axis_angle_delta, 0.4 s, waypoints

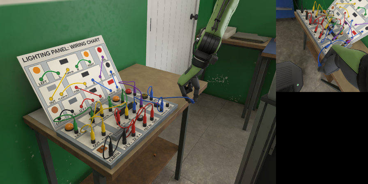R 82 -320 908, -21 27 -94, 69 -64 -34, 0, tips 16 38 125, 16 59 126, 7 45 63, -10 43 56. Camera 691 160 1332, -51 -72 -47, -82 58 1

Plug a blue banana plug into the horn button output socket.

position: 2.4 1.3 -0.7; rotation: 0.59 -0.79 0.17 16.2; thumb: 0.2 2.1 -0.9; index: 0.4 -2.4 -1.0; middle: 0.0 0.0 0.0; ring: 0.0 0.0 0.0
